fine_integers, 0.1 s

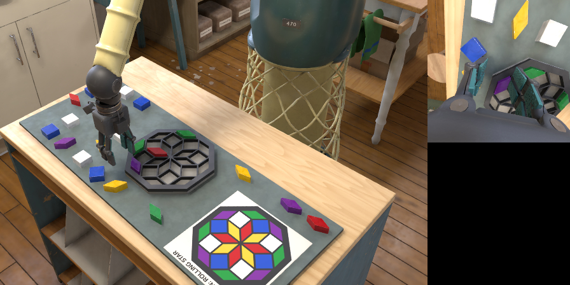R 792 -348 81, -1 1 -100, -90 44 1, 55. Base. Camera 1649 229 987, -71 -25 -66, -32 95 -1
79233,-34811,8066,16680,-26600,-143,5460,0,0,0

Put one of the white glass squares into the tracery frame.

79542,-39770,7937,16846,-26494,-147,5455,22,1,1
